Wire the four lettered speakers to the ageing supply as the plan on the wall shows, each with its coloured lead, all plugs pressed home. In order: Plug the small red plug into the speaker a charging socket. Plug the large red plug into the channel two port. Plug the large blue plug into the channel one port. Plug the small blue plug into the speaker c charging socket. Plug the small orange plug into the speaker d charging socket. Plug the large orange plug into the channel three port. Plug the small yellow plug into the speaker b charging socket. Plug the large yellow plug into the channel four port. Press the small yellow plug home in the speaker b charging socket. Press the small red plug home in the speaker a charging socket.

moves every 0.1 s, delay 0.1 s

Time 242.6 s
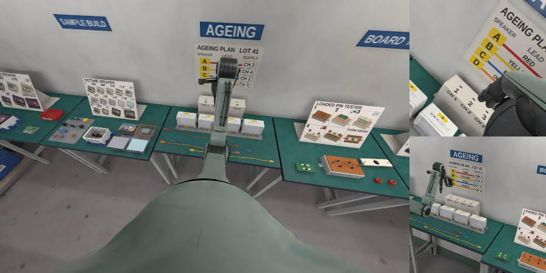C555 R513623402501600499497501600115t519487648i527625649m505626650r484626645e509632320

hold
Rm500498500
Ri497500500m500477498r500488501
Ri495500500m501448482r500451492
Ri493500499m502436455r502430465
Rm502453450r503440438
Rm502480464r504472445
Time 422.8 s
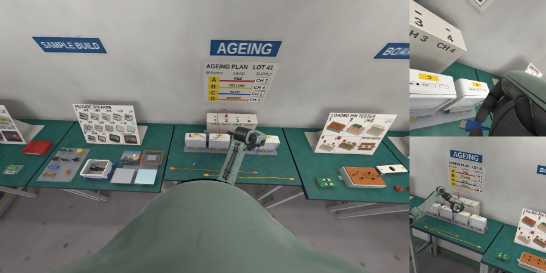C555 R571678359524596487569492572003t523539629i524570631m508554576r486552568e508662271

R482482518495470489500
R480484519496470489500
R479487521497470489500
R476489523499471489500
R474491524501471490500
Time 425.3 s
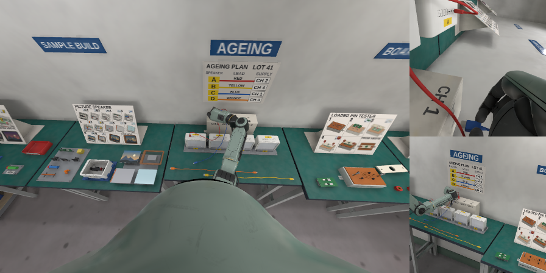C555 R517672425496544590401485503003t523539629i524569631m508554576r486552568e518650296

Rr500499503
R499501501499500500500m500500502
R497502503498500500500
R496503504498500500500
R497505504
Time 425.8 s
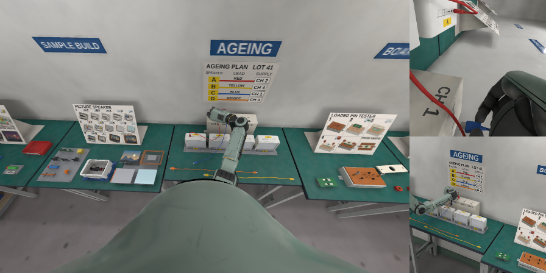C555 R516672425496546589401485503003t522539629i525569632m508553580r486550571e517650296

R500504501499500500500
R502502499
R503501497
R503501497
R502500498
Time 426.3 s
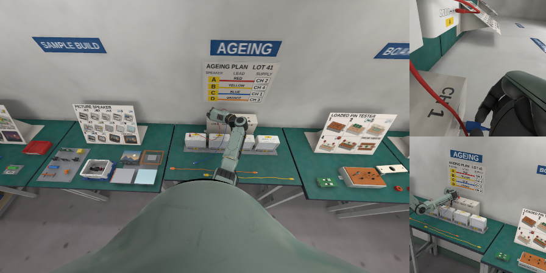C555 R516674426496547588401485503003t522539629i525569632m508553581r486550571e518649297

hold
hold
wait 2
R500500500500500502500
R500500500500500504500
R501500499500500504500
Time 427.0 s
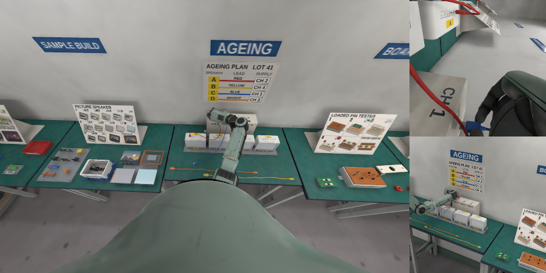C555 R517674425495547588401484503003t522539629i525569632m508553581r486550571e518650297

hold
R500501500
R500502500
hold
R500501500
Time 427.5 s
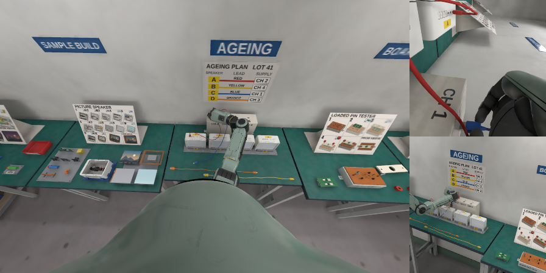C555 R517675425494547588402481503003t522539629i525569632m508553581r486550571e518649297

hold
R499501500
hold
R500500500
hold
hold
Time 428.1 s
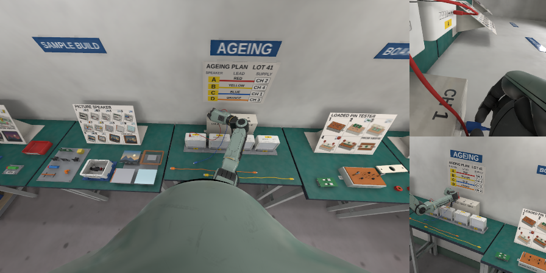C555 R517675425494547588402481503003t522539629i525569632m508553581r486550571e518649297

hold
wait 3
Rt501506498i501494497
R499501500500499500500t501507497i501492496m500500498r500501499
R500502500500497500500t501508497m500500497r500501497
R500502500500495500500m500500497
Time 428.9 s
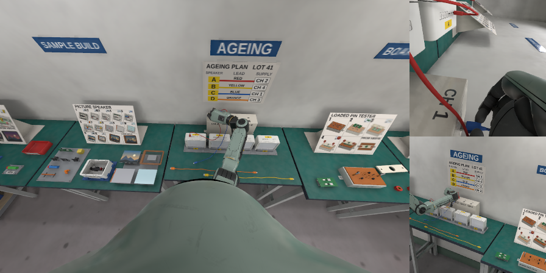C555 R517675425493547588402481503003t522539629i525569632m508553580r486550571e518649297

R500502500500495500500m500501497
R500502500500497500500
R499502500500502500500t501509496i502491495r500501499
R499502500500507500500t501510496i502490495
R499502500500510500500t501511495i502489494
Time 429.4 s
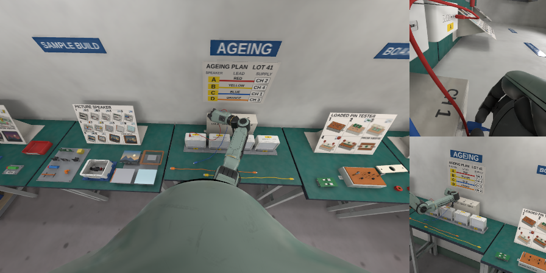C555 R517676425490546588402481500003t522539629i524569631m508554576r486552568e520648299

R498502500500509500500t502513494i502488493
R499502500500502500500t503514493i503486492
R501502500500495500500t503515493
R501502501500495500500
hold
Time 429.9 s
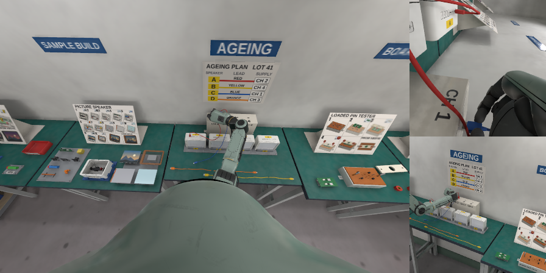C555 R517676425494546588402481504003t522540629i526569632m508554576r486552568e518650296

hold
R499502500t503516492i502484490
R499503500500499500500t503519490i502481488
R499503500500498501500t504520490
R499504500500498501500
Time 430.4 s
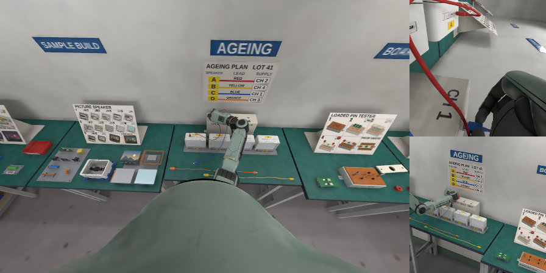C555 R517676425493546588402481502003t520540629i524569631m508554576r486552568e518649297

R499505501500501500500i504480488
R499505501500504500500
hold
R499504500499499500500
hold
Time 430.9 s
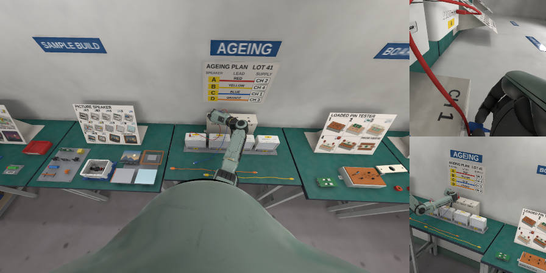C555 R517677425495546589402480504002t520540629i524568632m508554576r486552568e518650296

R499504501500499500500
hold
R499504500
hold
hold
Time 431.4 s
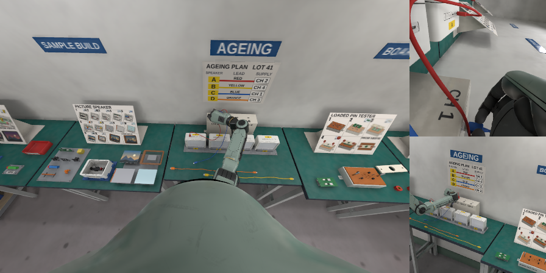C555 R517677425493546589402481502002t520540629i524569632m508554576r486552568e519649297

R499506501
R499507501
R500508501
R500510501
R500511502
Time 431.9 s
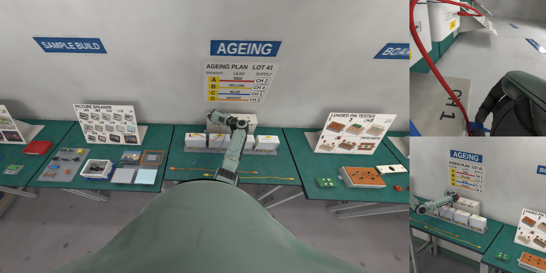C554 R517677425493546589402481502002t520540629i524569632m508554576r486552568e519649298

R500510502
hold
hold
hold
R500504501t505518491i504483489m500499501r500499501
R500500501t504507497i501494494m500499506r500498505
